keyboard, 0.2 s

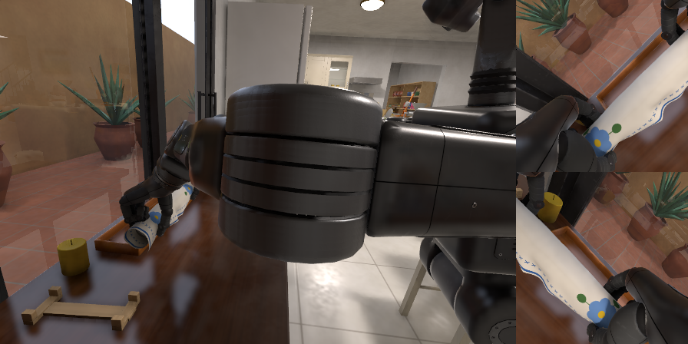R -193 283 667, -2 100 0, -99 -1 -13, 26, tips 17 27 123, 23 69 125, 6 66 123, -10 40 60, -21 40 54. L -209 280 467, -2 100 0, 96 2 -28, 26, tips 17 -28 123, 23 -71 125, 6 -68 124, -10 -40 60, -21 -40 55. Base. Camera 1145, 2 28 96, 100 -6 0

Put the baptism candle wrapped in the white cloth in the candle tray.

R> a26 f1 w37 j1 x15 thumb 0 -5 2 index 1 3 2 middle 1 2 2 ring 0 1 -1 little 0 0 -1 L> a27 f1 w37 j1 x15 thumb 0 2 1 ring 0 -1 -1 little 0 0 -1
